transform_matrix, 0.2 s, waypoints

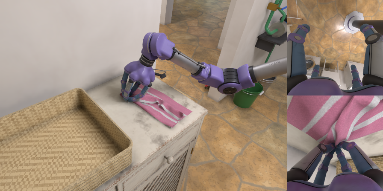R 737 -470 1023, 39 -2 -92, 63 73 26, 0, tips 0 -9 180, 15 4 180, 0 11 182, -13 1 182. L 328 364 1309, 0 0 -100, 0 -100 0, 195, tips 0 110 179, 110 0 179, 0 -110 179, -110 0 179. Camera 851 246 1632, -19 -74 -64, -98 22 4
right matrix: -0.672 0.628 0.393 0.737 0.678 0.735 -0.015 -0.470 -0.298 0.256 -0.919 1.023; gripper: 0.000; thumb: 0.000 -0.009 0.180; index: 0.015 0.004 0.180; middle: 0.000 0.011 0.182; ring: -0.013 0.001 0.182
left matrix: 1.000 0.000 0.000 0.328 0.000 -1.000 0.000 0.364 0.000 0.000 -1.000 1.309; gripper: 0.195; thumb: 0.000 0.110 0.179; index: 0.110 0.000 0.179; middle: 0.000 -0.110 0.179; ring: -0.110 0.000 0.179

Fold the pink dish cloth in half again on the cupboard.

right matrix: -0.673 0.628 0.392 0.737 0.677 0.736 -0.017 -0.470 -0.299 0.254 -0.920 1.019; thumb: 0.000 -0.007 0.179; index: 0.013 0.000 0.179; middle: 0.000 0.001 0.180; ring: -0.002 0.000 0.180
